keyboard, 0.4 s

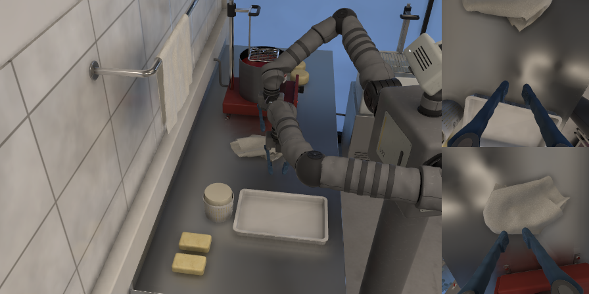R 184 1089 1581, 0 100 0, -98 0 19, 33. L 193 1092 1313, 0 100 2, 100 0 -6, 32. Camera 1168, -1 60 80, 100 2 0

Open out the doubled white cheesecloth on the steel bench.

R> a79 r6 s13 e24
